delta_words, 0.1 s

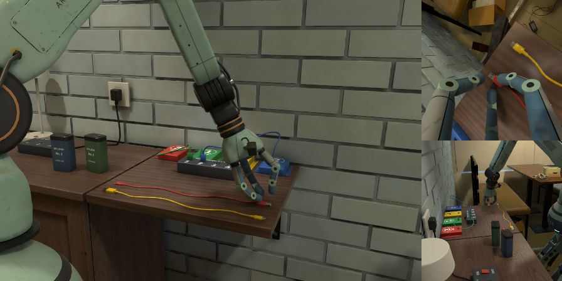R 121 326 767, 45 88 -13, -85 47 25, 24, tips 0 -21 146, 17 9 146, -17 10 146. Base. Camera 1159, 0 26 97, 100 -1 0

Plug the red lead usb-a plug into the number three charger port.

R down 9 near 1 open 2t500500500i501501500m499501500
